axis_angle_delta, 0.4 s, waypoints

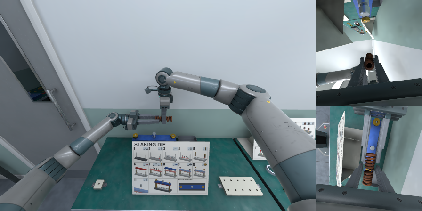R 647 -36 1127, 0 0 -100, 100 -1 0, 42. L 647 1 1127, 0 -100 0, 100 0 -1, 30. Base. Camera 147 0 1553, 84 -1 -55, -1 -100 0

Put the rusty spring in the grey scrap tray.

right position: 0.0 0.0 -0.2; rotation: 1.00 0.05 -0.02 0.5; gripper: 3.7
left position: 0.0 0.0 0.0; rotation: -1.00 0.02 0.01 0.2; gripper: 2.3
base: 0.0 0.0 0.0
